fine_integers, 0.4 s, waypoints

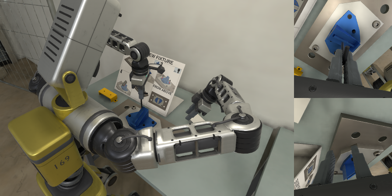R 456 -192 125, -25 43 -87, -87 -50 0, 30. L 344 -4 209, 1 0 -100, -90 -44 -1, 5. Base. Camera -119 -455 713, 58 52 -63, 66 -75 -1
45577,-19181,12491,-24337,14027,6505,3044,34421,-389,20858,-26654,16600,-116,533,0,0,0

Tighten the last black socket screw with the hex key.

45550,-19189,12486,-24341,14030,6497,3044,33318,3656,20909,-31157,3980,-24,0,-10,-2,0
